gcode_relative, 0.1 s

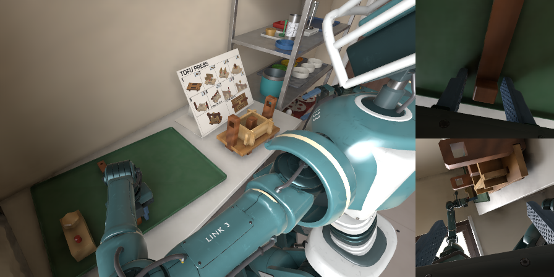R 317 -302 961, 27 91 -31, -6 -31 -95, 110. L 328 472 838, 0 0 -100, 5 -100 0, 46. Base. Camera -54 525 1448, 59 -48 -64, -61 -79 3

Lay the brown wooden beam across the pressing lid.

T2 G91 G1 X0.0 Y0.0 Z0.0 A0.0 B0.0 C0.0 S6.1
